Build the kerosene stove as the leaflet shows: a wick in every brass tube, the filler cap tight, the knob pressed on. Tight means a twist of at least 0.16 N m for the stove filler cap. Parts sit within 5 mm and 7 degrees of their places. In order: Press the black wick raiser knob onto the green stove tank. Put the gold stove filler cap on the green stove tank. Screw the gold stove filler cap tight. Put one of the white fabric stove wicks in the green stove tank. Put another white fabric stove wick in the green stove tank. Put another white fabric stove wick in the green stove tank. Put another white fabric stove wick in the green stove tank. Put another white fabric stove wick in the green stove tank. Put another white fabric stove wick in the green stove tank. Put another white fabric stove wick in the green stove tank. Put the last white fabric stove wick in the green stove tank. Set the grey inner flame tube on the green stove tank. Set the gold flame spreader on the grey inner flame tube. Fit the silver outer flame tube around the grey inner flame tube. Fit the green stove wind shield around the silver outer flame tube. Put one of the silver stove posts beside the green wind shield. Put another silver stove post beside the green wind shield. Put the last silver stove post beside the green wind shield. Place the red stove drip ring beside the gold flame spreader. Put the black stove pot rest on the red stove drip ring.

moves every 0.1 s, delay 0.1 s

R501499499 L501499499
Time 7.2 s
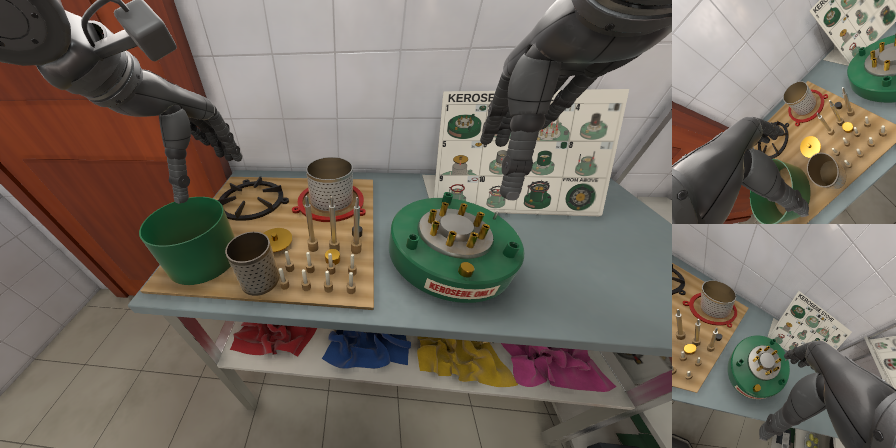C540 R541533316500600500530500595096t515488623i521606624m504606625r487607622l472604602e601513261 L452546336500600500471500404096t515512623i521394624m504394625r487393622l472396602e379515271 E517533

R501500499
hold
Re501497499 L501499499e499496500
Re502495498 Le499493499
Re502493497 L501500499e498489499
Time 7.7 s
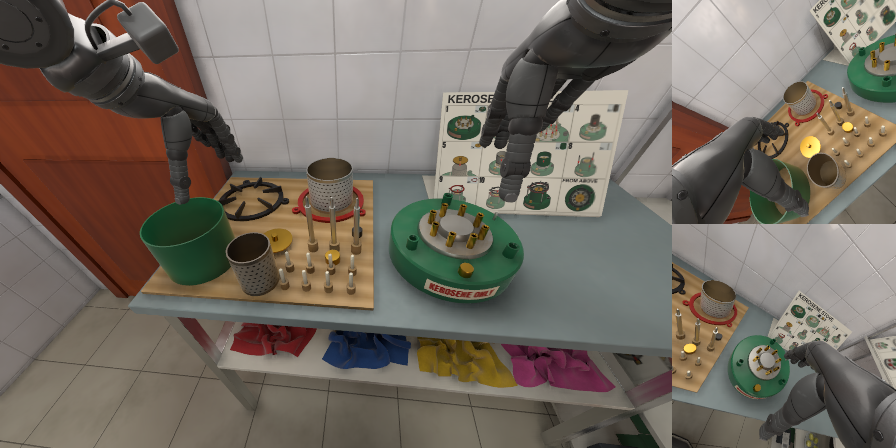C540 R541535316500600500530500595096t515488623i521606624m504606625r487607622l472604602e601514262 L452547337500600500471500404096t515512623i521394624m504394625r487393622l472396602e380516271 E517533

R501501499e503493498 Le498489499
Re503491497 Le498487499
Re503490497 Le498486499
Re503489496 Le498484499
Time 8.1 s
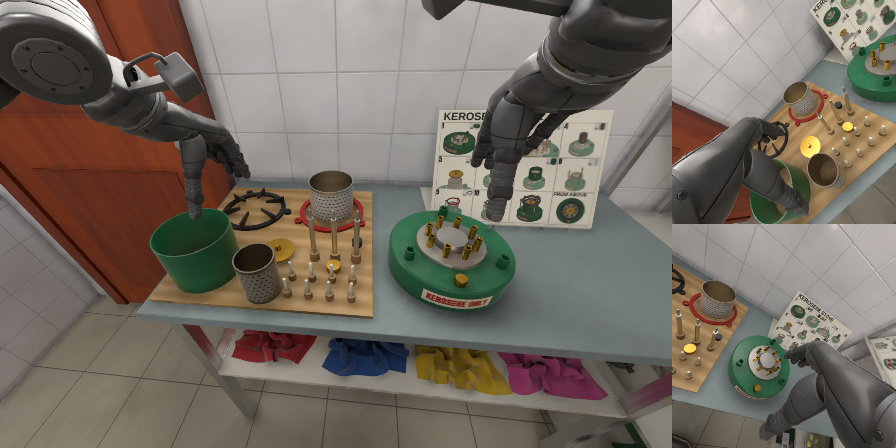C539 R542541320500600500530500595096t515488623i521606624m504606625r487607622l472604602e603517264 L453553340500600500471500404096t515512623i521394624m504394625r487393622l472396602e380517274 E517533

Re503488496 Le498482499
Re503488496 Le498481500
R501500498e503487497 Le498481500
Re503487497 Le498481501
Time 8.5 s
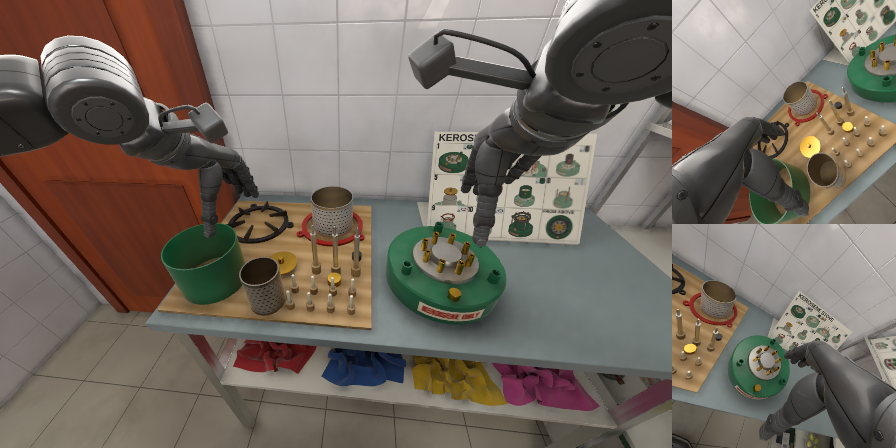C537 R543550324500600500530500595096t515488623i521606624m504606625r487607622l472604602e605521266 L454562344500600500471500404096t515512623i521394624m504394625r487393622l472396602e380520278 E517533

Re503486497 Le498480501
Re503486497 Le499479501
Re503486498 L501499499e499480501
Re502487498 Le499480502
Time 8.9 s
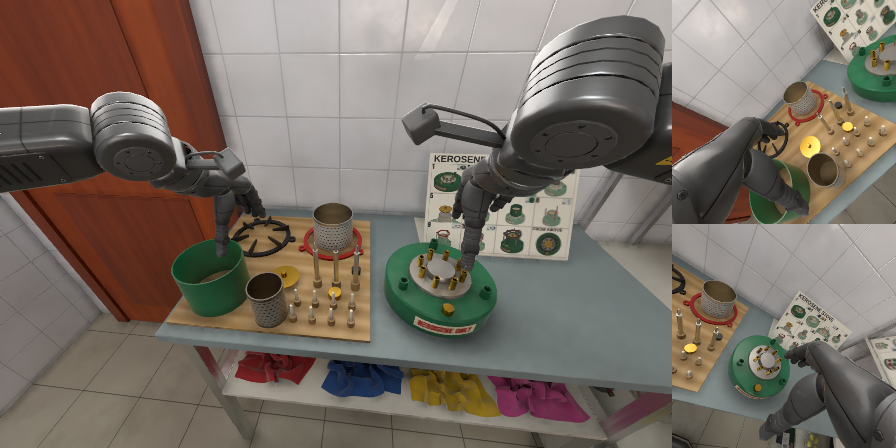C535 R544559327500600500530500595096t515488623i521606624m504606625r487607622l472604602e607525269 L455571348500600500470500404096t515512623i521394624m504394625r487393622l472396602e381521282 E517533

Re502487499 Le500480503
Re502486499 Le500480503
R501499499e502487500 L501499499e500481504
Re502486500 L501498499e500481504
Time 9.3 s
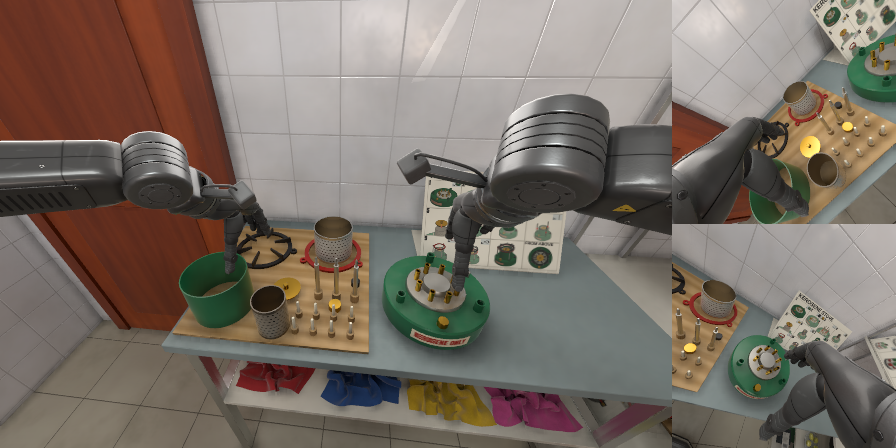C534 R545569330500600500530500595096t515488623i521606624m504606625r487607622l472604602e609530271 L456582351500600500470500404096t515512623i521394624m504394625r487393622l472396602e382524286 E517533

Re502487500 Le500481505
Re502487501 Le501481505
Re502489501 Le501484505
R501499499e501492501 Le501488504
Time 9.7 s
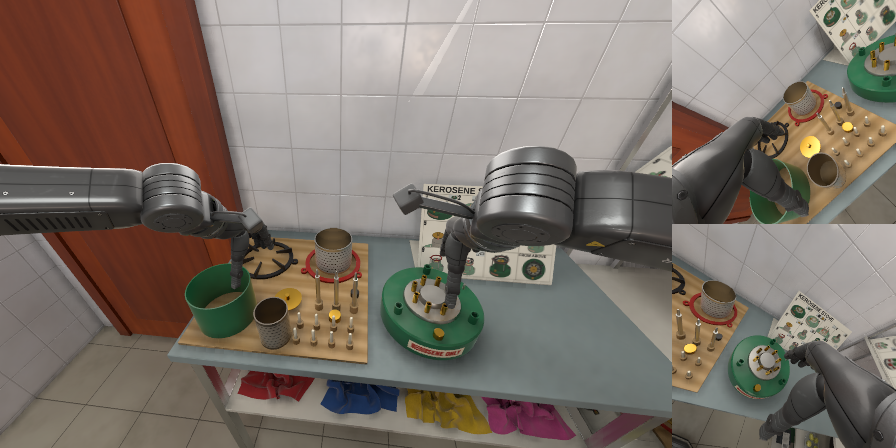C533 R546578331500600500530500595096t515488623i521606624m504606625r487607622l472604602e610534273 L457591352500600500470500404096t515512623i521394624m504394625r487393622l472396602e383526289 E517533

Re501494500 Le500492503
Re501495500 L501498498e500494502
Le500495501
hold
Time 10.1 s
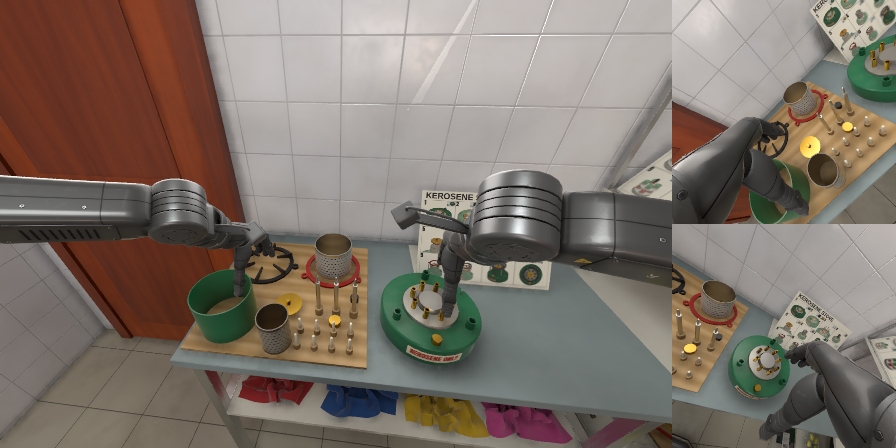C533 R546583332500600500530500595096t515488623i521606624m504606625r487607622l472604602e611536273 L457595352500600500470500404096t515512623i521394624m504394625r487393622l472396602e383526291 E517533

hold
hold
L489494496500502500500
L478490493500505500500
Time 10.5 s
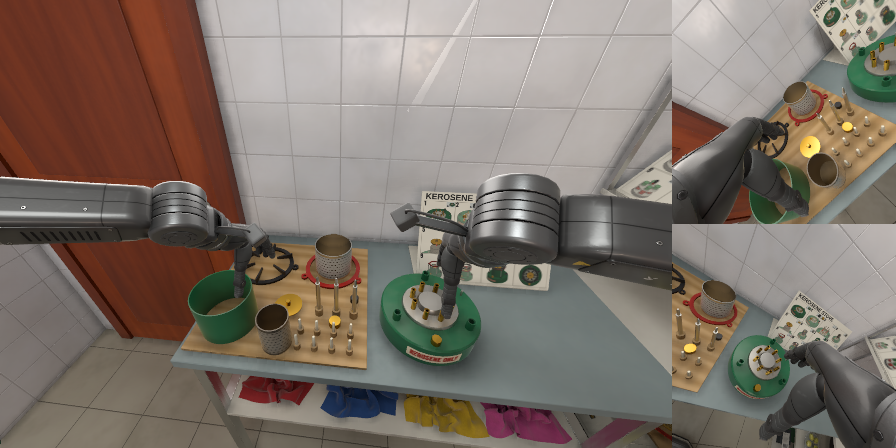C533 R546583332500600500530500595096t515488623i521606624m504606625r487607622l472604602e611536274 L457596352500600500470500405096t515512623i521394624m504394625r487393622l472396602e383526291 E517533

L471488491501507500500
L473489491501507500500
L474490491500506501500
Re501500500 L477490492500506501500e491595495
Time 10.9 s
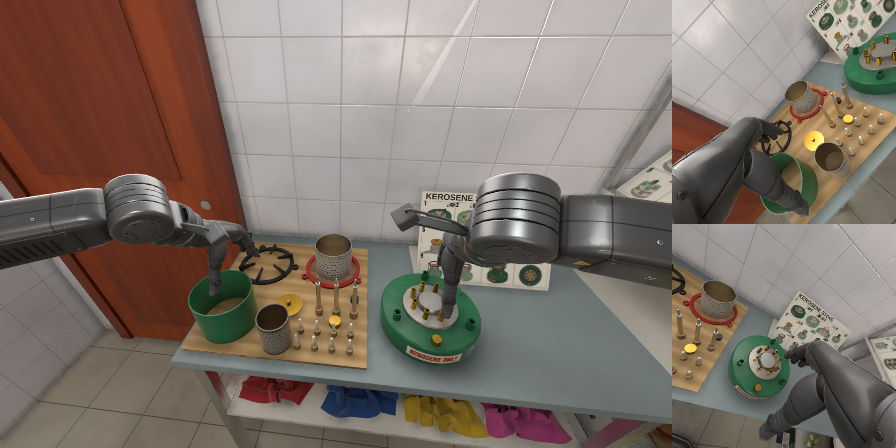C533 R546583332500600500530500595096t515488623i521606624m504606625r487607622l472604602e611536274 L447592350501600501463501407096t515512623i521394624m504394625r487393622l472396602e374541282 E517533

L473489491500508501500e504603499
L460486488499510501500
L455486486499510501500
L460487487499509501500
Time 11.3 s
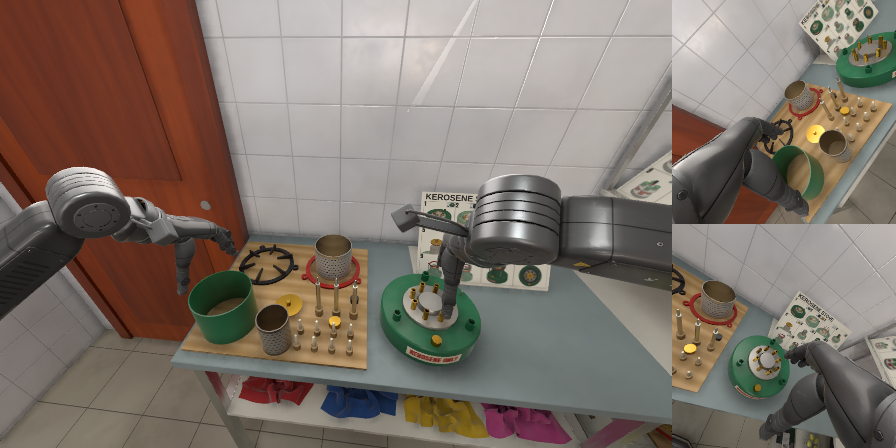C533 R546583332500600500530500595096t515488623i521606624m504606625r487607622l472604602e611536273 L435588346501600501453501412096t515512623i521394624m504394625r487393622l472396602e373577280 E517533

L473491490500506501500
L487494495
L496497498
hold
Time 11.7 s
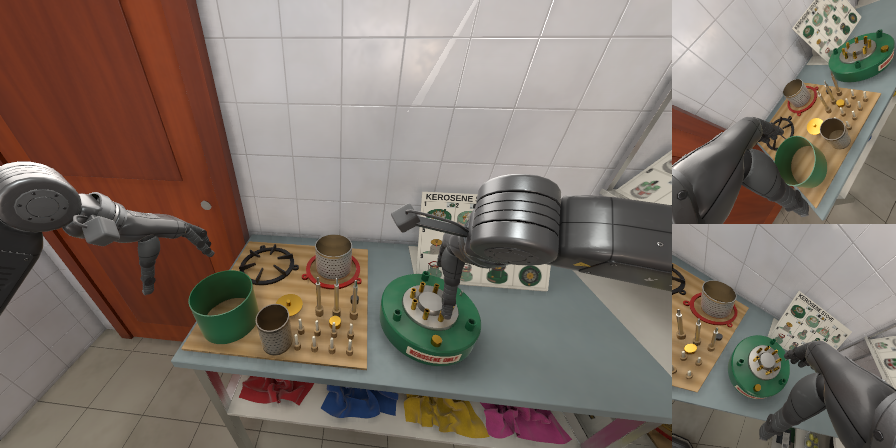C533 R546583332500600500530500595096t515488623i521606624m504606625r487607622l472604602e611536274 L425585343501600501446501416096t515512623i521394624m504394625r487393622l472396602e376588277 E517533

hold
hold
hold
L501498499
L502497499
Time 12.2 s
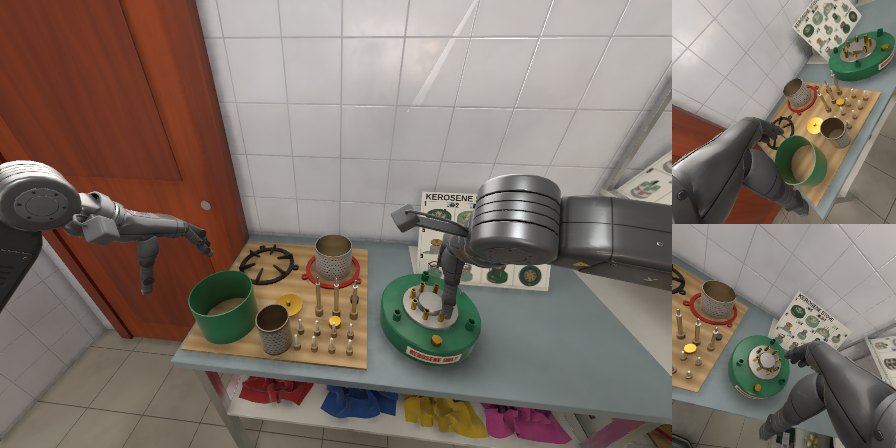C533 R546583332500600500530500595096t515488623i521606624m504606625r487607622l472604602e611536274 L425585343500600500447500415096t515512623i521394624m504394625r487393622l472396602e375587277 E517533

hold
hold
hold
R495500496499500505500
R488502493498501511500
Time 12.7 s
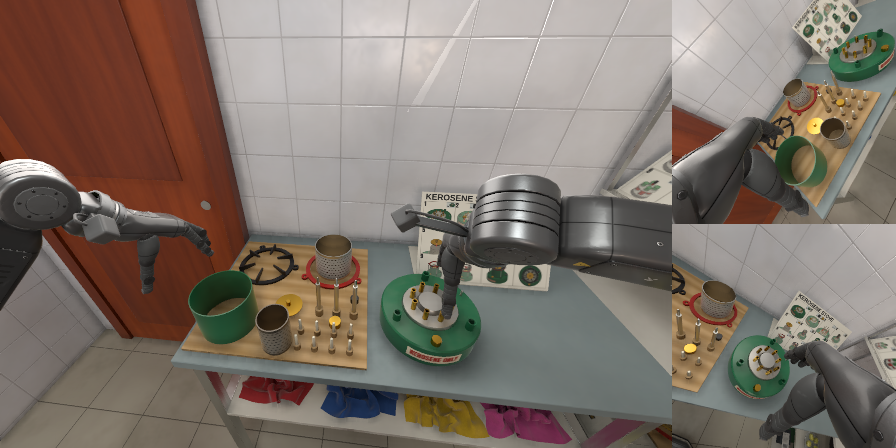C533 R546583332500600500530500595096t515488623i521606624m504606625r487607622l472604602e611536274 L425585343500600500447500415096t515512623i521394624m504394625r487393622l472396602e375587277 E517533

R479505491496501518500
R472506490494502523500
R465504488491503529500
R460500486489505533500
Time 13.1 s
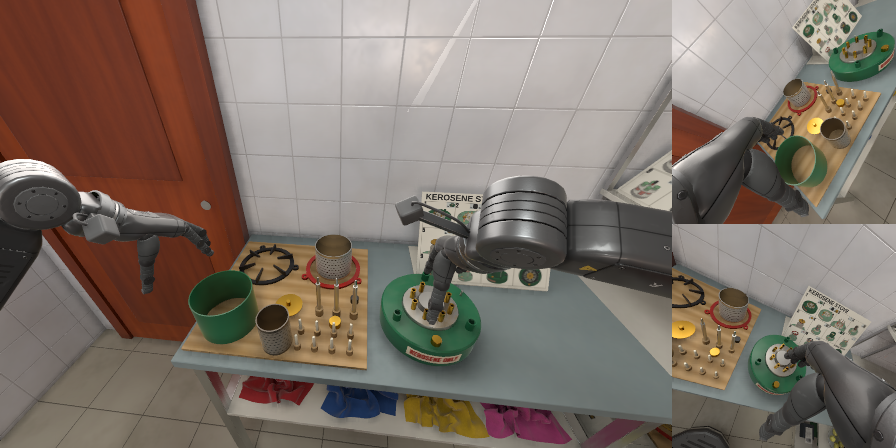C533 R538585329480598495530511595096t515488623i521606624m504606625r487607622l472604602e613541274 L425585343500600500447500415096t515512623i521394624m504394625r487393622l472396602e375587278 E517533

R459495485488506536500
R461490485487507536500
R465485486486507537500
R469480488485508536500
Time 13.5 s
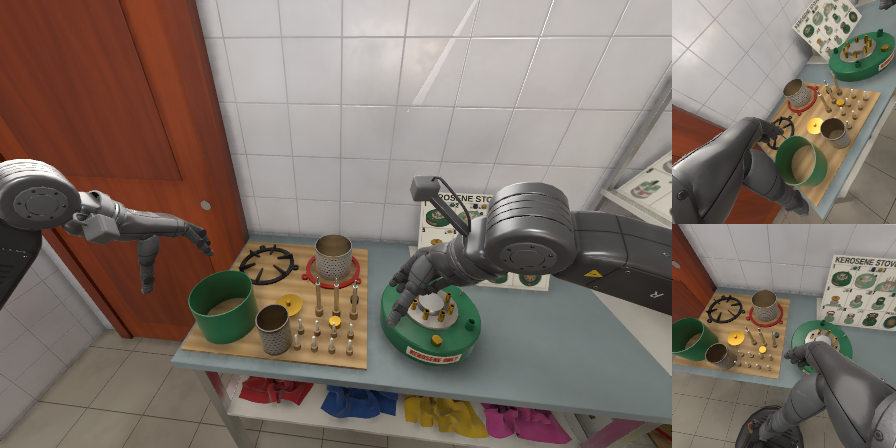C533 R521583323440578485526537589096t515488623i521606624m504606625r487607622l472604602e614551274 L425585343500600500447500415096t515512623i521394624m504394625r487393622l472396602e375587277 E517533

R475476490484508535500e506523494
R478473491483509534500
R483470494482509534500
R488468496482509533500
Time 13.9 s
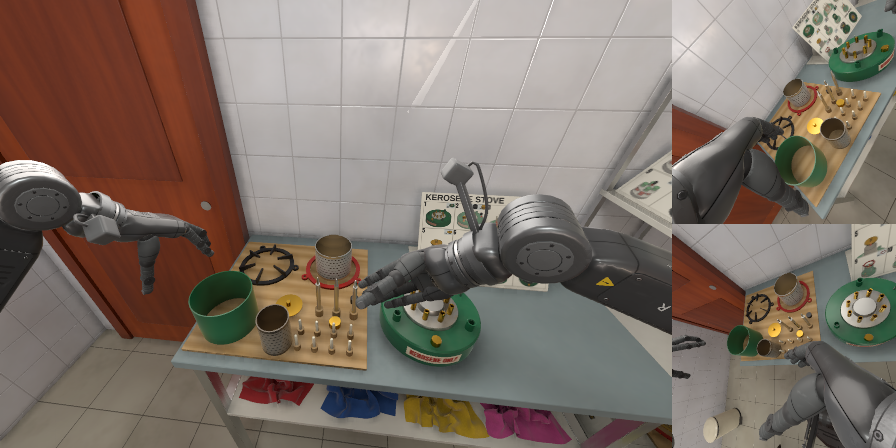C533 R509574319410540481512564576096t515488623i521606624m504606625r487607622l472604602e616560272 L425585343500600500447500415096t515512623i521394624m504394625r487393622l472396602e375587277 E517533

R494466499481509533500
R498465501481508532500
R503465503480508532500
R508466506480508532500
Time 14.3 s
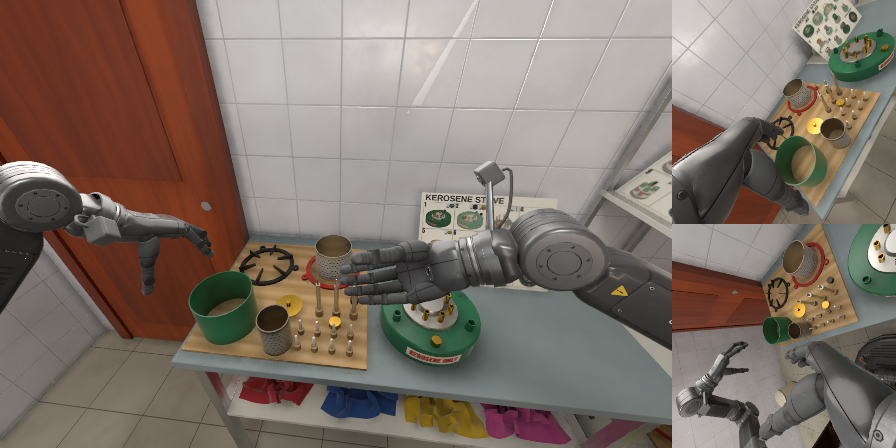C533 R505560319401494488488581558096t515488623i521606624m504606625r487607622l472604602e618569269 L425586343500600500447500415096t515512623i521394624m504394625r487393622l472396602e375587277 E517533

R514467508479508532500
R518468510478508532500
R523469512478508531500
R527472513478508531500
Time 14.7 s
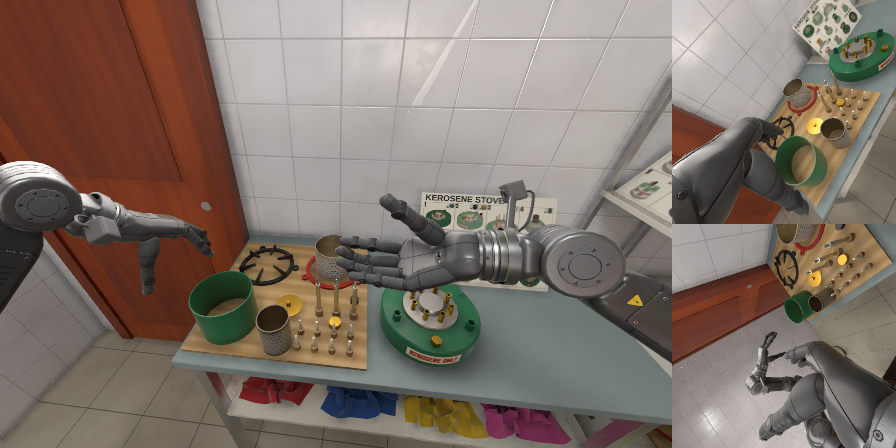C533 R509546323412454506459583537096t515488623i521606624m504606625r487607622l472604602e619578265 L425585343500600500447500415096t515512623i521394624m504394625r487393622l472396602e375587277 E517533

R532475515478507531500
R535479516479507531500
R539482518479507531500
R542486518479506531500
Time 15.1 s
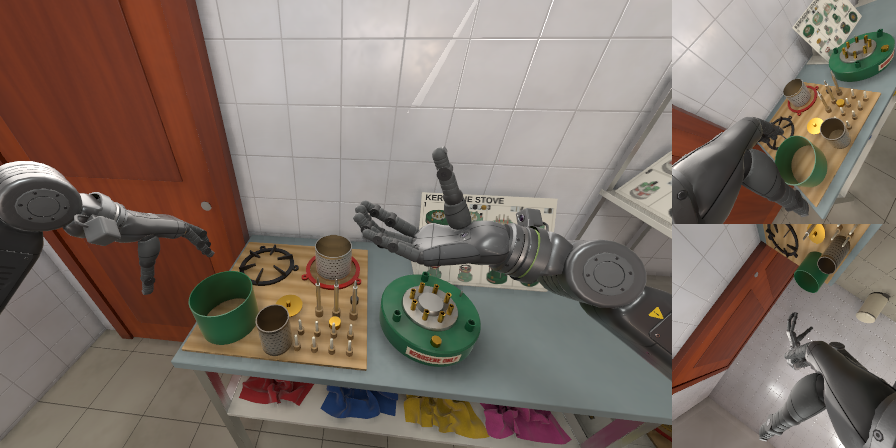C533 R521535330438428531431569520096t515488623i521606624m504606625r487607622l472604602e620585260 L425585343500600500447500415096t515512623i521394624m504394625r487393622l472396602e375587277 E517533

R545490518478506532500
R548494518478506532500
R550498518479506533500
R552503517480506532500
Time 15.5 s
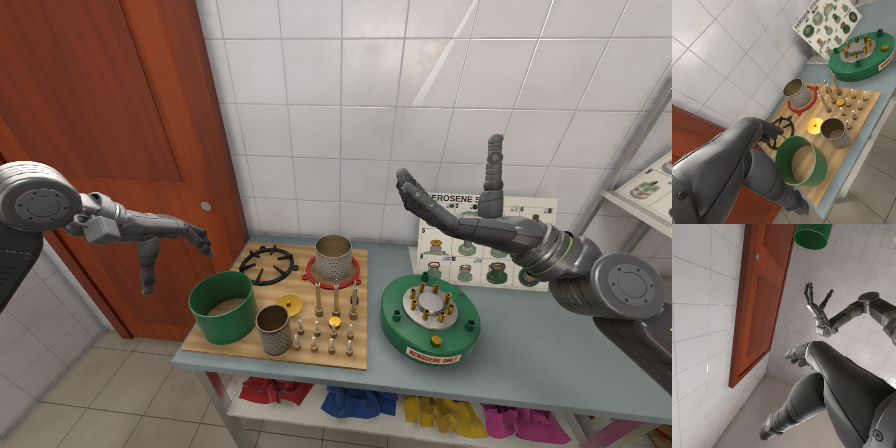C533 R539531338472422557409540511096t515488623i521606624m504606625r487607622l472604602e620591254 L425585343500600500447500415096t515512623i521394624m504394625r487393622l472396602e375587277 E517533

R553508516480506532500
R555512514480506533500 L501499499
R555517512481506533500
R556522511482507533500
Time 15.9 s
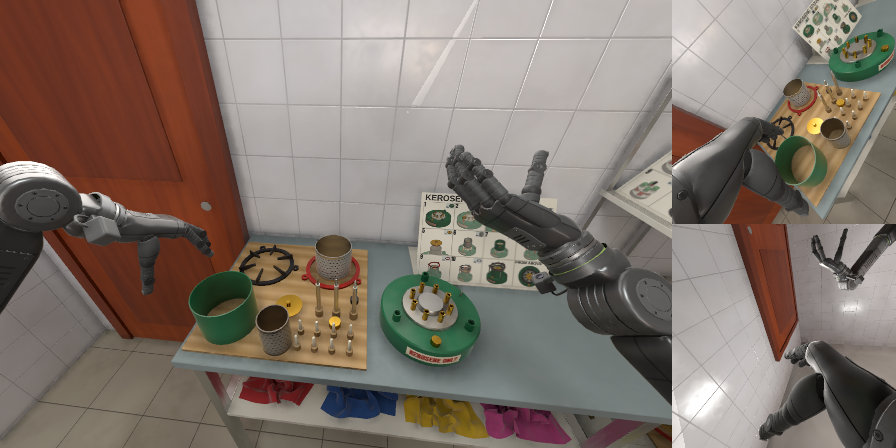C533 R560534345508437577401502512096t515488623i521606624m504606625r487607622l472604602e620597248 L425586343500600500447500415096t515512623i521394624m504394625r487393622l472396602e375587277 E517533

R555526508482507533500
R555529506482507534500
R553533503483507534500
R552537500483508534500
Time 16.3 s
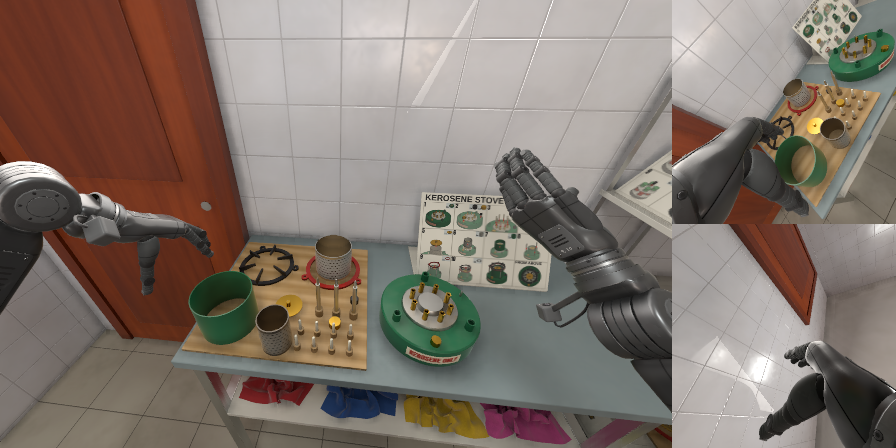C533 R582545349536467587410464524096t515488623i521606624m504606625r487607622l472604602e620602240 L425586343500600500447500415096t515512623i521394624m504394625r487393622l472396602e375587277 E517533

R551541497484509534500
R549543493484510534500
R547545490485511534500
R545547486485511534500
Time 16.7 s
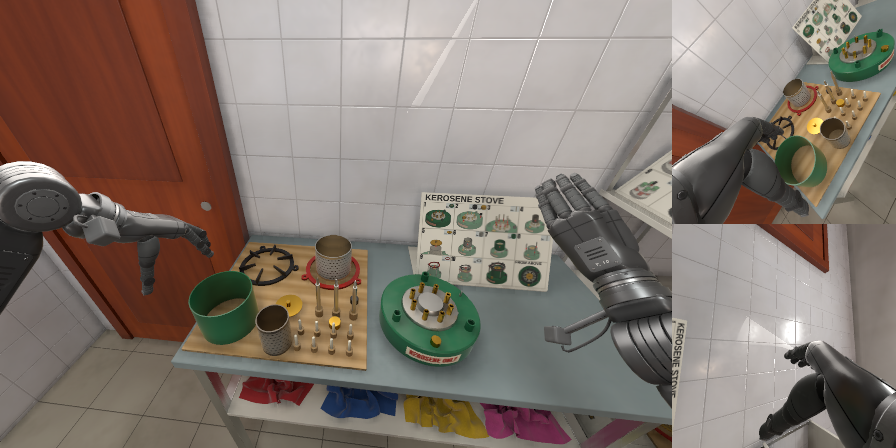C533 R601561349552506585436437543096t515488623i521606624m504606625r487607622l472604602e619607232 L425585343500600500447500415096t515512623i521394624m504394625r487393622l472396602e375587277 E517533

R541549483485512534500
R538550479486513534500
R535551475486514533500
R532552472486515533500
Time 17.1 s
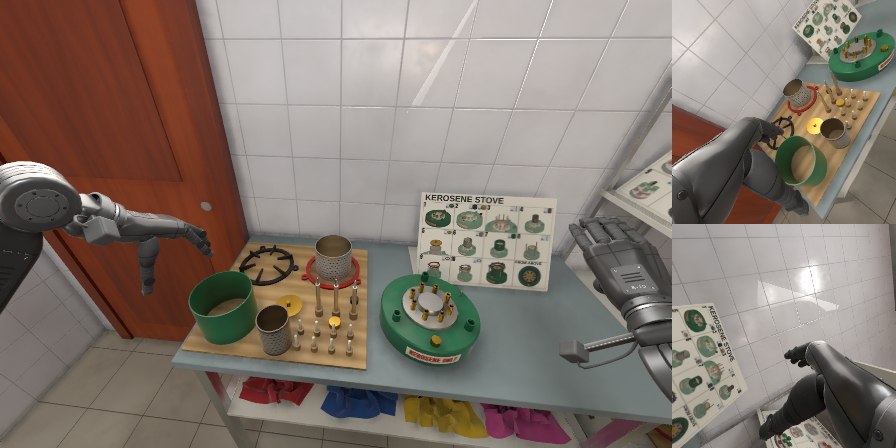C533 R615578344553541575470427561096t515488623i521606624m504606625r487607622l472604602e618610224 L425585343500600500447501415096t515512623i521394624m504394625r487393622l472396602e375587278 E517533

R529551468486516532500e497505479
R525550466487517532500e497505480
R520544466488517528500
R515537469489515523500
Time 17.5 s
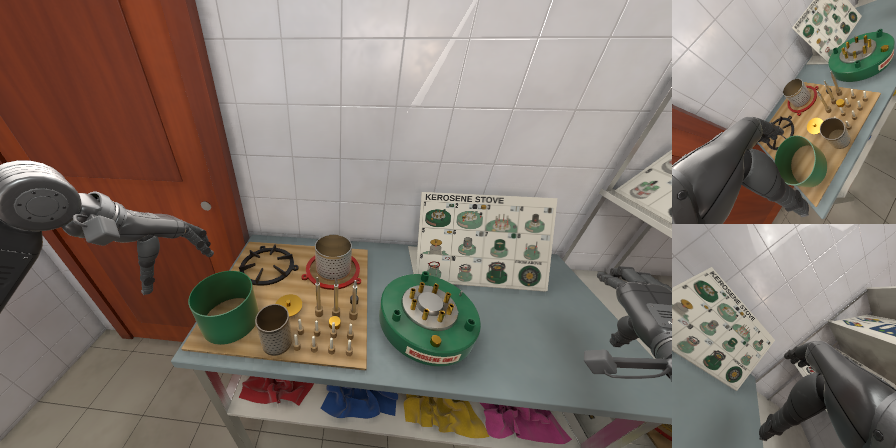C533 R627599332541573555514435575096t515488623i521606624m504606625r487607622l472604602e616612215 L425585343500600501447501415096t515512623i521394624m504394625r487393622l472396602e375587278 E517533

R510528475491512518500
R506520482494508513500
R503510490496505507500
R502503496
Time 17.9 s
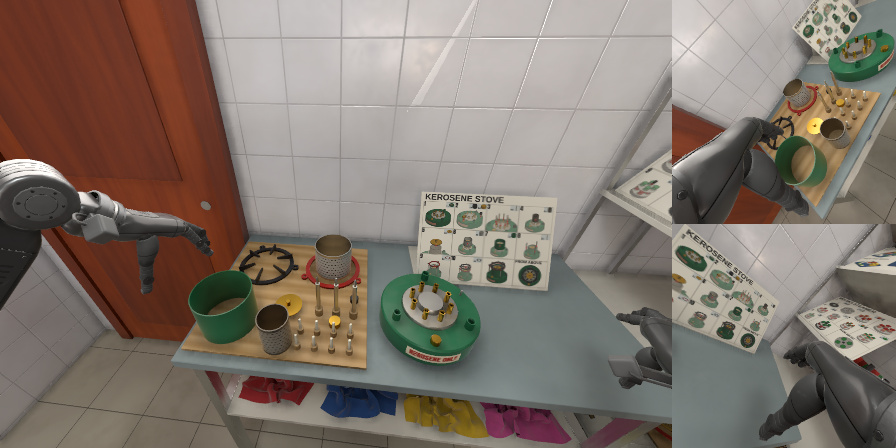C533 R631613320525589539544454577096t515488623i521606624m504606625r487607622l472604602e614613210 L425585343500600501447501415096t515512623i521394624m504394625r487393622l472396602e375587278 E517533

hold
hold
hold
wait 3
R501500501 B501503500
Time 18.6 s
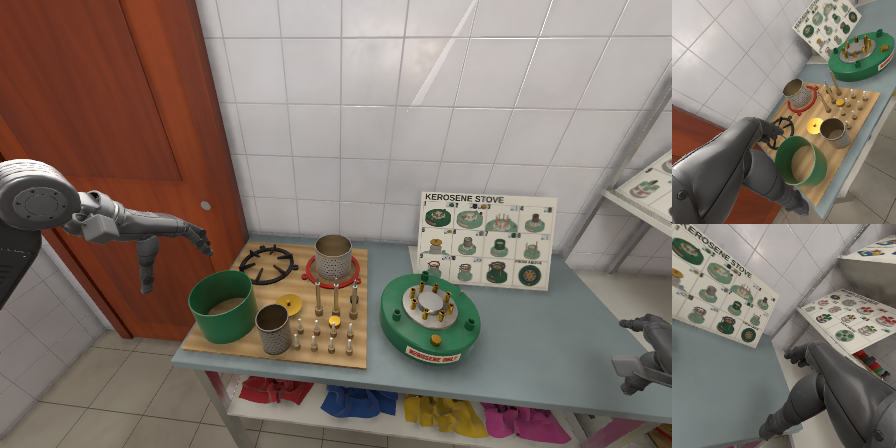C533 R632615318523591536548458577096t515488623i521606624m504606625r487607622l472604602e614613210 L425585343500600501447501415096t515512623i521394624m504394625r487393622l472396602e375587278 E517533

B503510499
B506521498
R497498502500500500500 B509532496
B511543496
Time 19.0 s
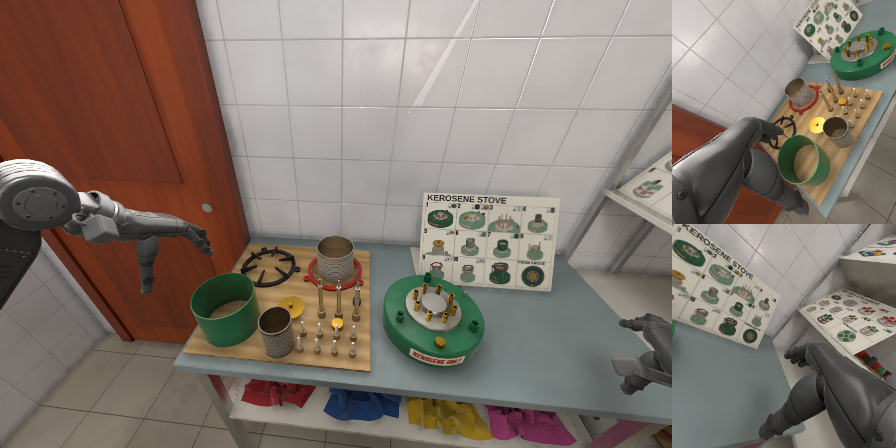C533 R631615319522591536548458577096t515488623i521606624m504606625r487607622l472604602e614613211 L425584344499600501447501415096t515512623i521394624m504394625r487393622l472396602e374587278 E517533

R496498503 B514551495
B516557494
B517561493
B517561494
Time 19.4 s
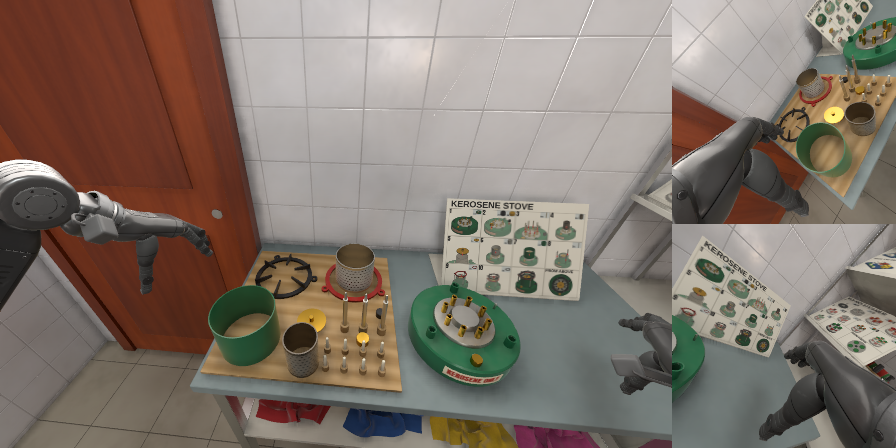C533 R632614318523590536548457577096t515488623i521606624m504606625r487607622l472604602e617613209 L425585344500600501447501415096t515512623i521394624m504394625r487393622l472396602e378587276 E517533

B517562494
B516558494
B515554494
B512545495
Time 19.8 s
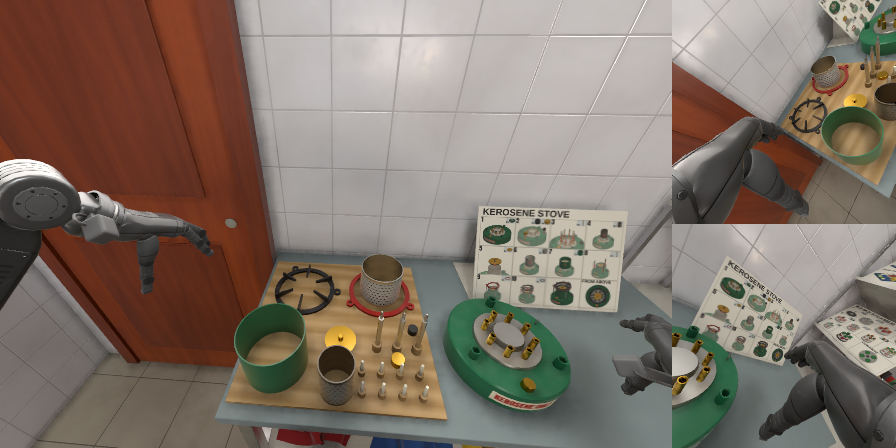C533 R632615318523591536548458577096t515488623i521606624m504606625r487607622l472604602e614613210 L425585343500600500447500415096t515512623i521394624m504394625r487393622l472396602e375587278 E517533

B510536497
B507527498
B504515499
hold
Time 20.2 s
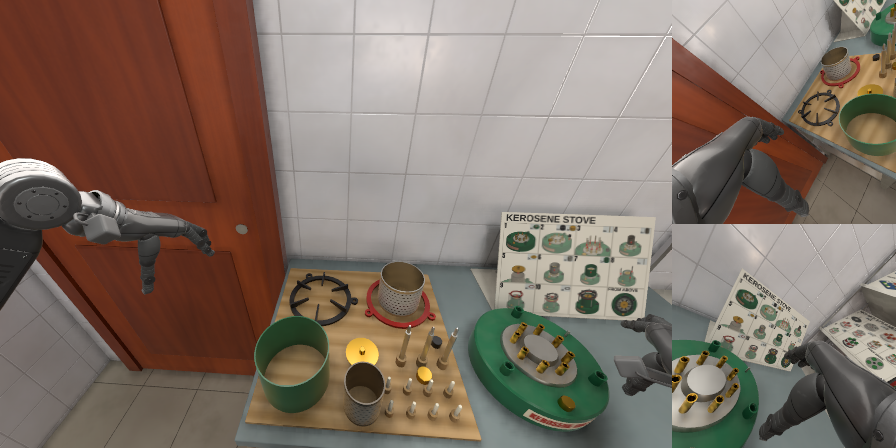C533 R633614318523591536548458577096t515488623i521606624m504606625r487607622l472604602e616613208 L426585343500600500447500415096t515512623i521394624m504394625r487393622l472396602e377586277 E517533

hold
hold
hold
hold
